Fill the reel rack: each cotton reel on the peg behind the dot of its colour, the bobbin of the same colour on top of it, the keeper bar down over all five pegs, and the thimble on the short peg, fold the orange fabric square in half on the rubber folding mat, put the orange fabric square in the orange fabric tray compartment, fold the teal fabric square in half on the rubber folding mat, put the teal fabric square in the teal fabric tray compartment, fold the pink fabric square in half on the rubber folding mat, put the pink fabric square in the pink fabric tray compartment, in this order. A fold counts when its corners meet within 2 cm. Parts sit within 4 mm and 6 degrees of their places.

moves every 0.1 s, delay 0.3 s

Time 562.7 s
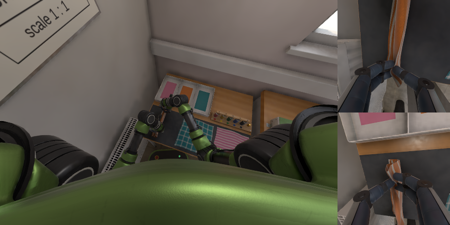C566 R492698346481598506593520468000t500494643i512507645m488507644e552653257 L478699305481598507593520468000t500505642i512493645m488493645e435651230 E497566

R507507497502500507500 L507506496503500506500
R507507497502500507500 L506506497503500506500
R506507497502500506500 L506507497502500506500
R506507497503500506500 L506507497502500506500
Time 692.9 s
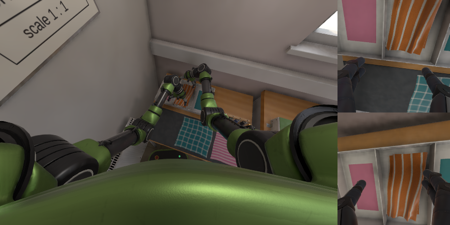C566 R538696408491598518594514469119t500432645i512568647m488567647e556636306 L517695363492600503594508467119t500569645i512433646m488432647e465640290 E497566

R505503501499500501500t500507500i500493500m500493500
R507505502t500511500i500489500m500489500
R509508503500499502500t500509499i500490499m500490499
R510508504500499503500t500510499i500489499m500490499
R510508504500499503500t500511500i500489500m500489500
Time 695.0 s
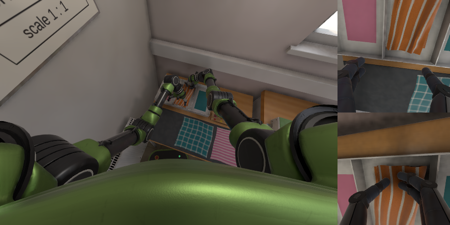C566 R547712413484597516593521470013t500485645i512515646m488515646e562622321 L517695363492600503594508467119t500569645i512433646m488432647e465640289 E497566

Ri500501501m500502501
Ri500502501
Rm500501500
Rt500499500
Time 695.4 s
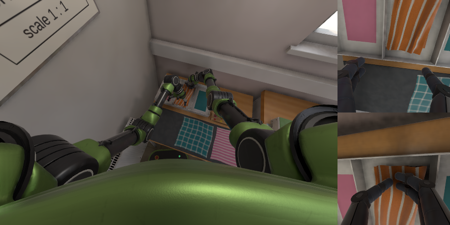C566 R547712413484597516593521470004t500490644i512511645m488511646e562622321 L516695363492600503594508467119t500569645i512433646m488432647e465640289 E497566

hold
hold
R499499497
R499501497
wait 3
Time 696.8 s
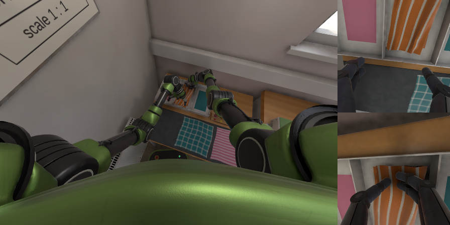C566 R547713412484597516593521470010t500486646i512513646m488513647e563621322 L517695363492600503594508467119t500569645i512433647m488432647e465640289 E497566

hold
hold
Rm500502501
hold
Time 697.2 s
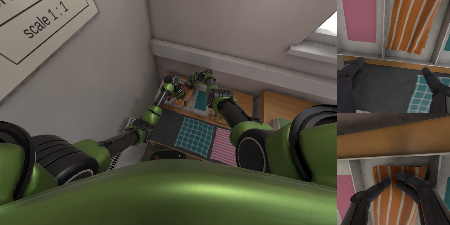C566 R547713413484597516593521470010t500486646i512513646m488512646e563620323 L517695363492600503594508467119t500569645i512433646m488432647e465640290 E497566

Rm500503502
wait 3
R498499498m500504502
R497499498501501500500
R496499498502502501500
R496499498503504501500m500504501
R495499498503505502500
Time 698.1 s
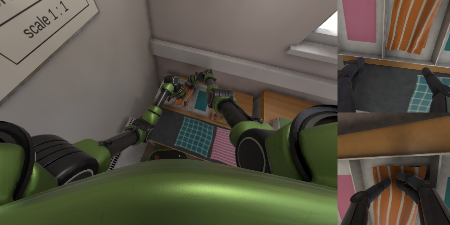C566 R547713413484597516593521470010t500486646i512513646m488512647e563620323 L517695363492600503594508467119t500569645i512433647m488432647e465640290 E497566

R495499499504506502500
R495499500505506502500
R495500499505507502500
R495500499505507503500
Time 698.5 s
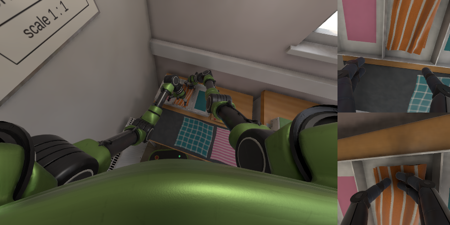C566 R546713413483596520591523466011t500486646i512513646m488515647e562626318 L517695363492600503594508467119t500569645i512433646m488432647e465640290 E497566

R495499499505507503500m500501501
R495499500505506503500
R494500500504505502500
R494500501503504501500
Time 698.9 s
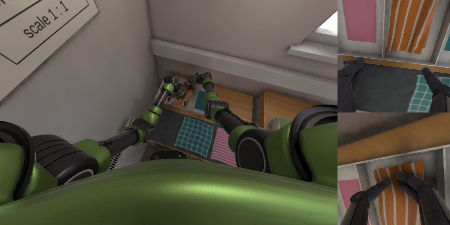C566 R544712414482594527587528460011t500486646i512513646m488514647e560632312 L517695363492600503594508467119t500569645i512433646m488432647e465640290 E497566

R494500500m500501500
R494499500
R494499500
R494499501
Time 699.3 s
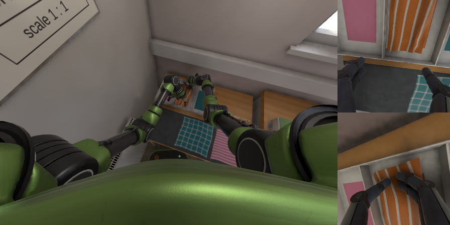C566 R543712415482593532584531456011t500486646i512513646m488513647e559634309 L516695363492600503594508467119t500569645i512433646m488432647e465640290 E497566

R494499501
R494499501
R494499501
R495499500
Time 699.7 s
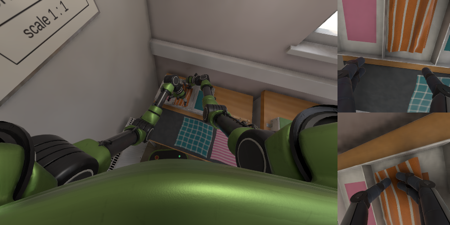C566 R541712415482593532584531456011t500486646i512513646m488514647e559633309 L517695363492600503594508467119t500569645i512433646m488432647e465640290 E497566

R496499500
R497500500m500501501
R497499499
R498499499
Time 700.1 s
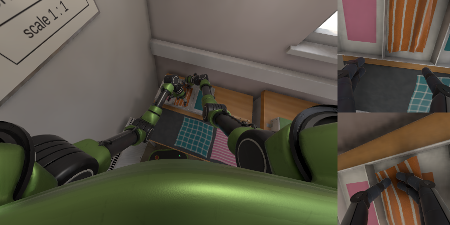C566 R540712416482593532584531456011t500486646i512513646m488514647e558633310 L517695363492600503594508467119t500569645i512433646m488432647e465640290 E497566

hold
hold
R499497499m500501500
R499495498
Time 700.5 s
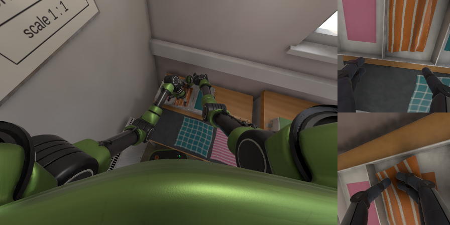C566 R539712416482593532584531456011t500486646i512513646m488513647e558633311 L517695363492600503594508467119t500569645i512433646m488432647e465640290 E497566

R499491498
R499487498t500498500i500502500m500501500
R499485497500499499500
R500484497499498498500t500496500i500504500m500503500
R499485496498495496500t500491500i500509500m500509500
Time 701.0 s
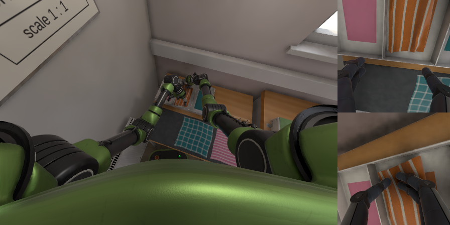C566 R539711416482593532584531456011t500486646i512513646m488514647e558634309 L517695363492600503594508467119t500569645i512433647m488432647e465640289 E497566

R500486496496494495500t500497500i500504500m500503500
R500486494495493494500t500491500i500510500m500509500
R500485494495492493500t500497500i500504500m500503500
R500486493495492493500t500489500i500511500m500511500
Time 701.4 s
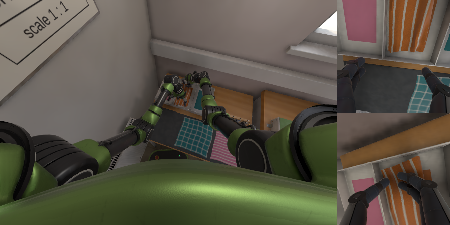C566 R539706415483594531586529458020t500481646i512517646m488518647e558635308 L517695363492600503594508467119t500569645i512433646m488432647e465640290 E497566

R500486493496493494500t500497500i500503500m500503500
R501489493497495495500t500490500i500509500m500510500
R500491495498496497500t500485500i500515500m500516500
Rt500485500i500515500
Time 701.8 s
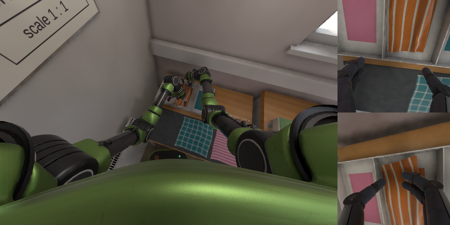C566 R539702413488596524592520465035t500474646i512526647m488525647e557634309 L517695363492600503594508467119t500569645i512433647m488432647e465640289 E497566

hold
hold
hold
hold
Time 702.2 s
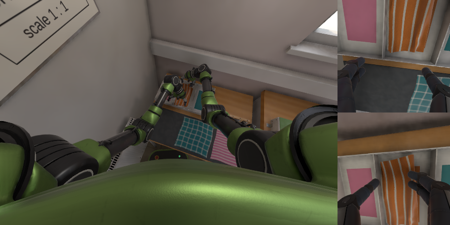C566 R540699412491598520594515470068t500457646i512541647m488541647e557634309 L517695363492600503594508467119t500569645i512433647m488432647e465640290 E497566

hold
Rm500501500
R500499499
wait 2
R498496493500500499500 L498497493t500499500m500501500
R496493485499500499500 L497495487500500499500i500501500
R493488474 L495493477t500495501i500504501m500504501
R490485466498501499500 L493492469t500497500i500504500m500503500
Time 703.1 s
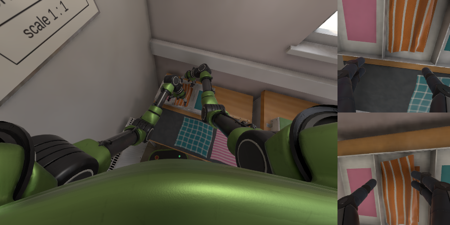C566 R540699412491598520594515470072t500455646i512544647m488544647e557633309 L517695363492600503594508467118t500568645i512433647m488432647e465640289 E497566

R487483457497501499500 L491492461500500499500t500497501i500502501m500502501
R485484451497501499500 L489493456499500499500t500493501i500505501m500505501
R484489446496501498500 L489495453499500498500t500496500i500504500m500504500
R483494445495500498500 L488498452t500498499i500503499m500507499
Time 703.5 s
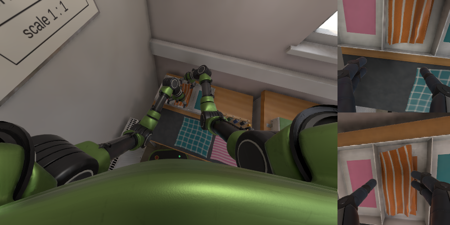C566 R537694400493598518594513469072t500455646i512544647m488544647e555641298 L514692352493600503594507467111t500564646i512437647m488436647e461645280 E497566

R483498445495500498500 L489500451499500498500t500498499i500502499m500502499
R483500445495501498500 L489501451t500497499i500503499m500503499
R482502445495501498500 L489502450499500498500t500496500i500505500m500504500
R482502445495501498500 L488502451499501498500t500495500i500505500m500505500
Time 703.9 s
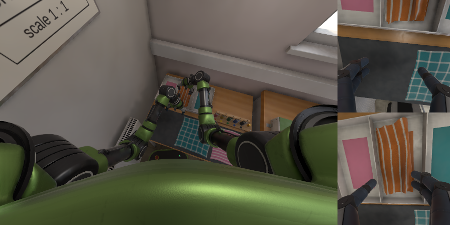C566 R531691382495599513594509468072t500455646i512544647m488544647e553648283 L511691336496600502594505467101t500560646i512441647m488442647e455650267 E497566

R482503445495501498500 L488503451t500495500i500505500m500505500
R482503445495501498500i500499500 L489503452499500498500t500495500i500505500m500505500
R482503444495500498500i500501500 L489503451t500495500i500505500m500505500
R482502444495500498500 L490503452499500498500t500495500i500505500m500505500
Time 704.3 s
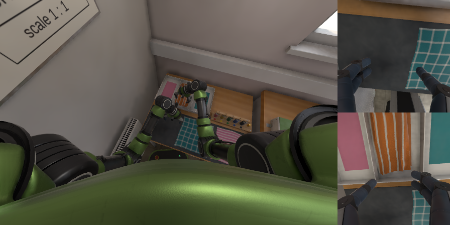C566 R525692362498600508594505466072t500455646i512544647m488544647e552652267 L507692319498600502594502466090t500554646i512446647m488447647e447653252 E497566

R484502448496500499500 L491503455t500495500i500505500m500505500
R486502455497501499500 L492503460499501499500t500498500i500502500m500502500
R490502465 L493502469t500493500i500505500m500505500
R493501475 L495501478t500498500i500502500m500502500
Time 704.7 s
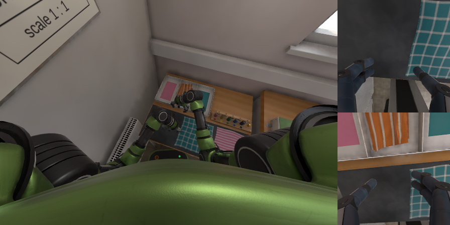C566 R518693343500600502594501465072t500455646i512544647m488544647e554653253 L503693302500600501594500466079t500548645i512452646m488453646e437653239 E497566

R496500486499500500500 L497500488t500493500i500506500m500506500
R498500493 Lt500501500i500501500m500501500
hold
R500500499 L500500499
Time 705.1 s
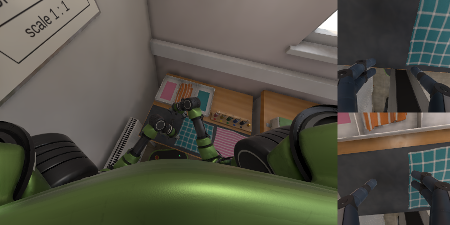C566 R516694334501600501594500465073t500455646i512544647m488544647e556653246 L501694294500600500594500466072t500544646i512455646m488456647e433652233 E497566

Lm500499500
hold
hold
L501500499
hold
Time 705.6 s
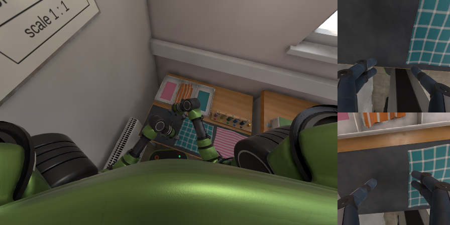C566 R515694333501600500594499465073t500455646i512544647m488544647e556653245 L501694293500600500594500466071t500545646i512457646m488457646e432651232 E497566

hold
R500500499 L500500499
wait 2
B499496500
B496486499
B491472498
